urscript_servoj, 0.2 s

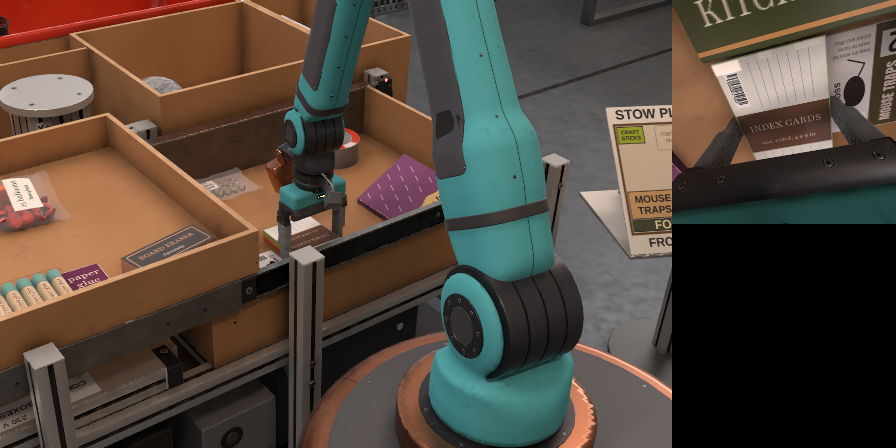R joints 9 26 134 0 20 -9, 590 -87 22, 0 0 -100, 0 100 0, 101. Base. Camera -516 733 891, 67 -53 -52, -61 -80 3
servoj([0.1633, 0.4480, 2.3369, -0.0033, 0.3476, -0.1589])
rq_move(20)
set_base([0.000, 0.000, 0.0000])

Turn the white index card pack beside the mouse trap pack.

servoj([0.1606, 0.4522, 2.3404, 0.0012, 0.3408, -0.1614])
rq_move(44)
set_base([0.000, 0.000, -0.0002])
